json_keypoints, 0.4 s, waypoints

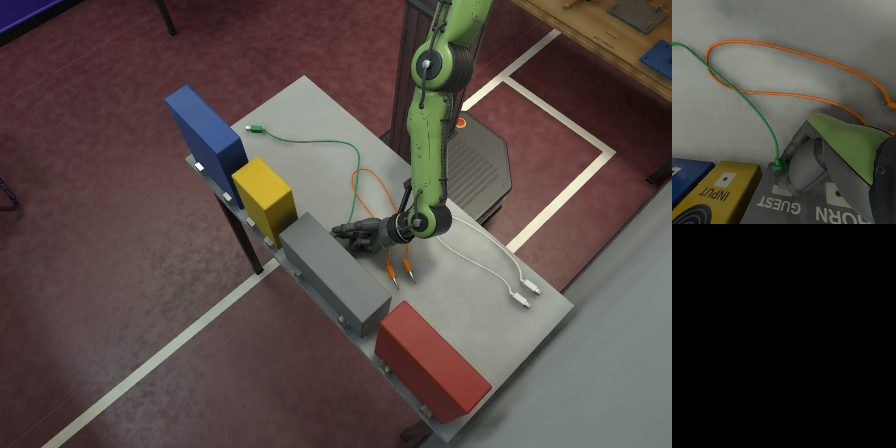R 159 -663 44, -71 -69 -11, 3 13 -99, 3, tips 16 34 123, 16 57 125, 6 45 63, -10 43 56. Camera 510 -955 1029, -34 27 -90, 68 74 -3
{"arm": {"points": [244.3, -580.3, 57.3, 158.3, -664.7, 54.8, 159.1, -661.8, 32.5], "thumb": [16.2, 33.5, 123.5], "index": [15.9, 57.2, 125.4], "middle": [6.3, 44.9, 62.5], "ring": [-10.2, 43.1, 55.6]}}

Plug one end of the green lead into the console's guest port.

{"arm": {"points": [243.6, -585.2, 58.3, 158.4, -670.2, 53.8, 159.0, -667.4, 34.0], "thumb": [17.9, 45.9, 119.5], "index": [18.7, 43.8, 120.6], "middle": [6.3, 45.0, 62.5], "ring": [-10.1, 42.3, 56.4]}}
